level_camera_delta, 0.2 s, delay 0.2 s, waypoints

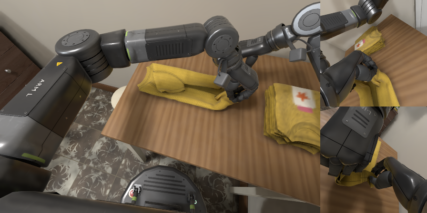R 261 395 363, 3 100 -1, -92 3 38, 1, tips 17 42 122, 21 58 125, 4 58 124, -12 54 122, -28 56 109. L 229 394 252, 2 100 -1, -98 3 22, 0, tips 16 -47 121, 21 -55 125, 4 -55 124, -12 -52 121, -28 -54 109. Base. Camera 477, -2 87 49, 100 2 0

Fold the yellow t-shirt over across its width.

R489485503500500499499t500511496i499490497m500496498r500500500l500500500 L488485504500500499500t501492497i500510496m499502499r500501500l500501500 B500500501
